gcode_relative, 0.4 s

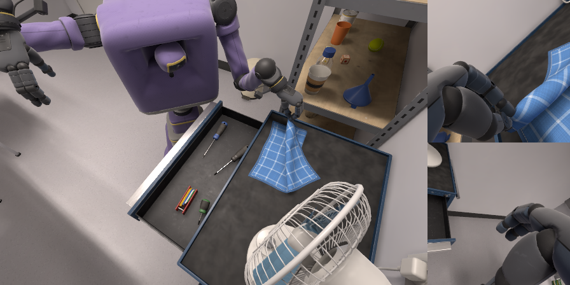R 438 -280 477, 0 0 -100, 100 0 0, 83, tips 17 -11 104, 26 92 107, 7 92 107. L 477 409 193, 20 18 -96, -70 -66 -27, 0, tips 16 -33 106, 26 -42 107, 7 -42 107. Camera 903 47 772, -55 8 -83, 22 97 -6

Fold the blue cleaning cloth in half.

T2 G91 G1 X-20.3 Y-20.1 Z-39.0 A0.9 B-0.6 C-0.3 S0.3
